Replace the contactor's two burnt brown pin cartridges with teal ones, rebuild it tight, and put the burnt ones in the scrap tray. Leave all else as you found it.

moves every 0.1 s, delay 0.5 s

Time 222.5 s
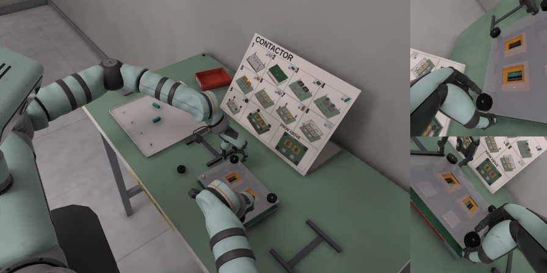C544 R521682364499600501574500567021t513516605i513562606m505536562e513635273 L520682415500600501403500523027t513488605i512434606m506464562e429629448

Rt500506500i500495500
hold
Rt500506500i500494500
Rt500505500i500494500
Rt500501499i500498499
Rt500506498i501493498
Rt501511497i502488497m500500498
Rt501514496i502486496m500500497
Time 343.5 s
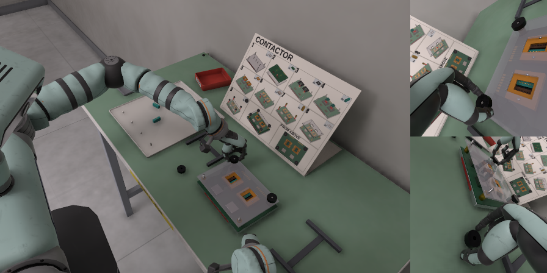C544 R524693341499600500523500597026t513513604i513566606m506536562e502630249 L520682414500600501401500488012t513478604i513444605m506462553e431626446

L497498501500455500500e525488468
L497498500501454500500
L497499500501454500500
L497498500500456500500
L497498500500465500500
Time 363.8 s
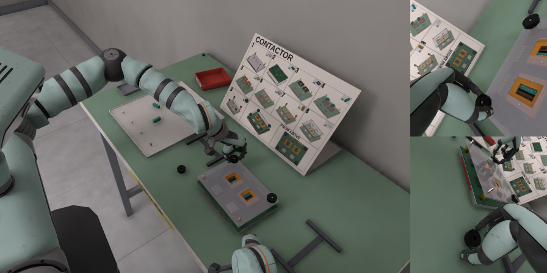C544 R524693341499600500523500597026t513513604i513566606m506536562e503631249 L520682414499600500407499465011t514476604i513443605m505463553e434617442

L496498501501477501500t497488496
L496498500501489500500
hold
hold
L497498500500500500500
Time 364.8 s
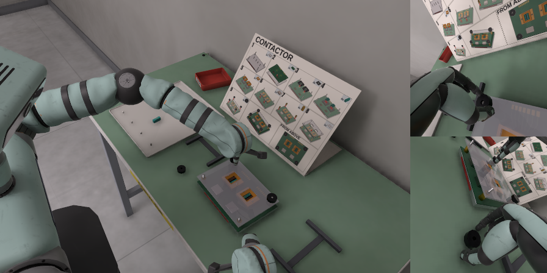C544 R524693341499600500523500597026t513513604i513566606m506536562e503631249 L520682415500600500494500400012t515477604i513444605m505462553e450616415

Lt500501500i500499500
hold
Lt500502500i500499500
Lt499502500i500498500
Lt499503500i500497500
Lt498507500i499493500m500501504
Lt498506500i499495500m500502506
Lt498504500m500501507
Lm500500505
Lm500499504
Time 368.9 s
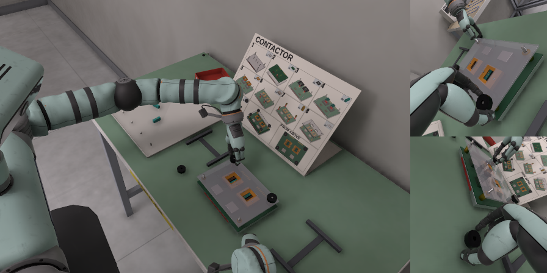C544 R524693341499600500523500597026t513513604i513566606m506536562e502630249 L520682414501600501463499593017t513482605i512441606m505463562e441636434

Lt501488496i502517495m500500497
L498498501500493500500t501487496
L498498501500481500500m500500497
L498498501500468499500e479495529
L498498501500457499500m500500497e477485530
L497498501499451499500e482474521
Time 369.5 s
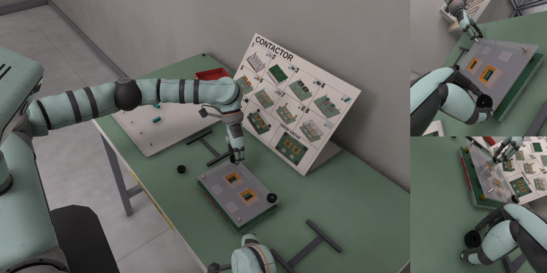C544 R524693341499600500523500597026t513513604i513566606m506536562e502630249 L520682414501600501463499593012t513478604i512444606m506463561e441636434

L497498501499450499500e490466509
L497498501499450499500i503516495m500500498
L497498500499449500500
L497498500500449500500
L497498501501449499500t502489497m500500498
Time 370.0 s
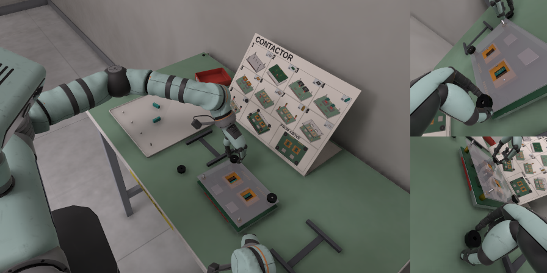C544 R524693341499600500523500597026t513513604i513566606m506536562e502631249 L520682414500600502414499551011t513477604i512444606m506463557e431629447

L497498501501449499500
L497498500501449500500
L497498500501450500500e527495456
L497499500501450500500e526500452
L498498500501456500500
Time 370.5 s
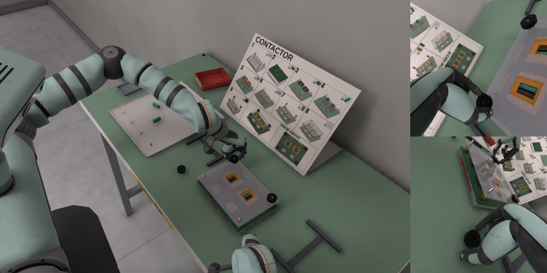C544 R524693341499600500523500597026t513513604i513566606m506536562e503631249 L520682415499600500405499468011t513477604i513444606m506463555e433616443

L498498500501468500500
L497498500501481500500
hold
L497498500500499500500
hold
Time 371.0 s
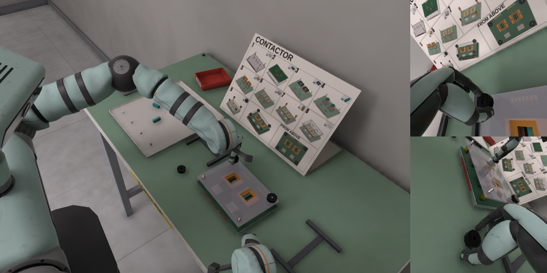C544 R524693341499600500523500597026t513513604i513566606m506536562e503631249 L520682415500600500471499404012t514478604i514445606m506463553e446612423

Li501514496
Lt500494499i500507498
Lt500501500i501500500
Li501499500
Lt500502500i501499500
Lt500502500i500498500
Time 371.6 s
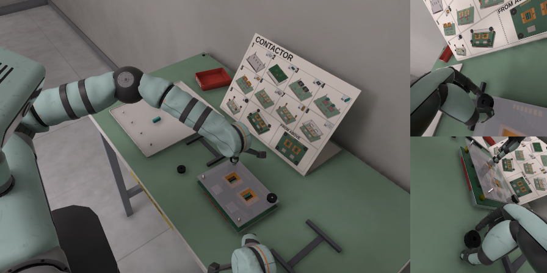C544 R524693341499600500523500597026t513513604i513566606m506536562e503630249 L520682415500600500494500400012t514478604i514445606m506463553e450614414

L499499500t500503500i500497500
Lt499506500i499492499m500501504
Lt499505500i499494499m500500505
L498498500i499496500m500500506
Lt499501500m500500505
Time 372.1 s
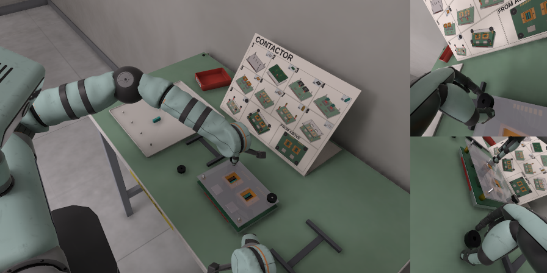C544 R524693341499600500523500597026t513513604i513566606m506536562e502631249 L519682415500600500494500400015t514480604i514442606m506463553e450614414

L498498501500507500500m500500504
L498498501500519500500
L498499500500532500500
L498499500500542500500
L498498501500548500500
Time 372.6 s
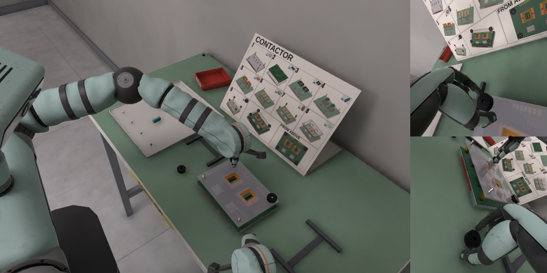C544 R524693341499600500523500597026t513513604i513566606m506536562e503631249 L520682415500600500494500400024t513486604i513435605m506463560e450614414

L498498501499550500500
L499499500499551500500e476511537
L499499500500551500500
L498499500499550500500
L498499501499550500500
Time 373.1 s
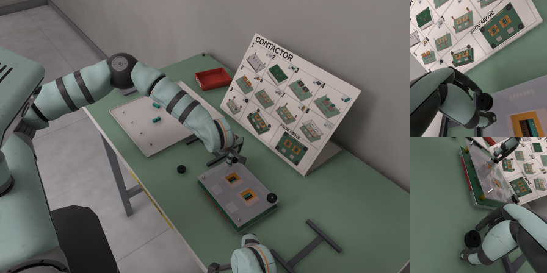C544 R524693341499600500523500597026t513513604i513566606m506536562e503631249 L520682415499600501435500424024t513486604i513435606m506463562e442612431

L499499501499550499500
L500498501499550500500
L499499501499551500500
L499500500499551500500
L499499500499543500500
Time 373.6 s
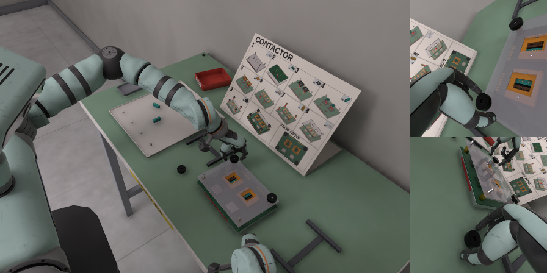C544 R524693341499600500523500597026t513513604i513566606m506536562e503631249 L520682415499600502400499500024t513486604i513435606m506463562e432617444

L498499499499531500500
L497499499500519500500
L497498499500508500500
hold
hold
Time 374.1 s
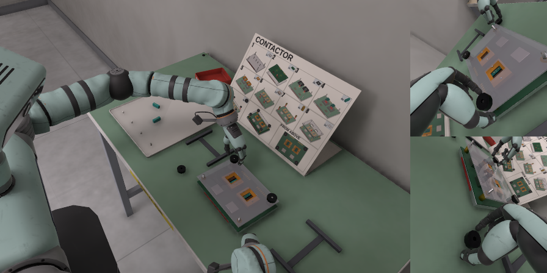C544 R524693341499600500523500597026t513513604i513566606m506536562e503631249 L520682415501600502442499582024t513486604i513435606m506463562e434634443

Li500501500
Lt500495500i500506500
hold
Li500506500
Lt500496500i500506500
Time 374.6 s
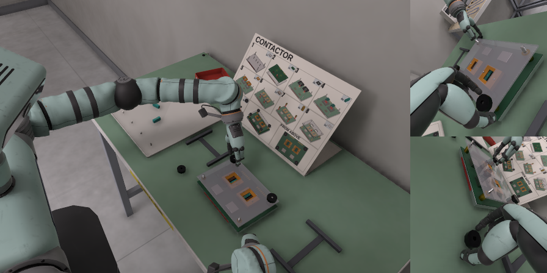C544 R524693341499600500523500597026t513513604i513566606m506536562e503631249 L520682414501600500463500593024t513486604i513435606m506463562e440636435

Lt500496500i500506500
Li500501499
Lt499500500i500504499
Lt500495499i501509498
Lt501490497i502515496m500500497
Lt501487496i502517495
